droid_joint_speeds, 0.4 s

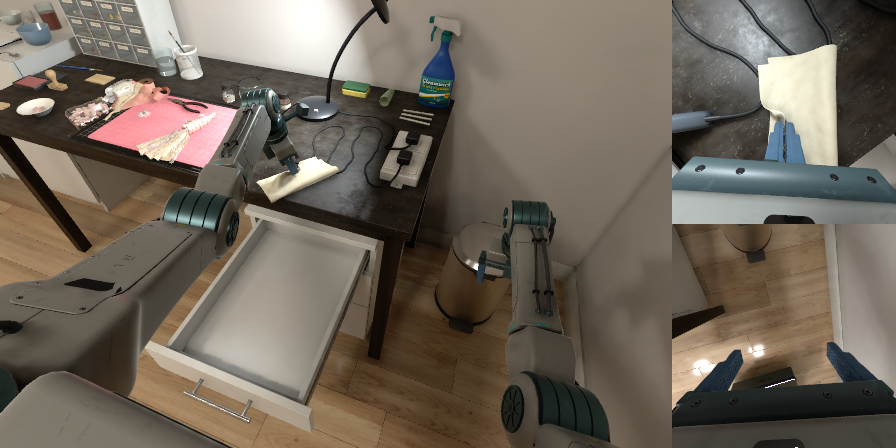R joints 42 -9 53 -16 -96 13, 713 -168 670, -1 -16 -99, -14 -98 16, 110. L joints 58 17 34 22 -82 -58, 816 417 770, 24 -17 -96, -68 -73 -4, 2. Torso joints 660. Head 21 46. Camera 131 30 1371, 64 25 -72, 36 -93 0

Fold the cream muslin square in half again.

[0.00, 0.00, 0.00, 0.00, 0.00, 0.00, 0.00, 0.07, 0.02, -0.11, 0.00, 0.03, -0.04, 0.85, 0.000, 0.00, 0.00]
